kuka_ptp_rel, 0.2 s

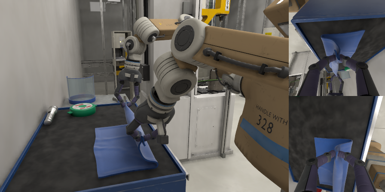R joints -30 140 35 92 -69 34 -49, 439 -417 100, 19 0 -98, -98 0 -19, 1, tips 0 -11 144, 0 7 143. L joints 112 -5 -88 68 -61 17 -6, 442 -123 98, 14 -56 -82, 99 4 14, 1, tips 0 10 144, 0 -8 144. Torso joints 457. Camera 556 364 355, -23 -93 -27, -97 24 -1

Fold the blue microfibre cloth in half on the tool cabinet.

R: PTP_REL {A1 -2.37, A2 0.29, A3 0.87, A4 -1.94, A5 0.31, A6 -0.66, A7 -0.69}
R: GRIP(0.0)
L: PTP_REL {A1 -0.92, A2 -0.13, A3 -0.96, A4 -0.83, A5 1.12, A6 -0.68, A7 -1.31}
L: GRIP(0.0)
SET_torso({t1 -1.0})
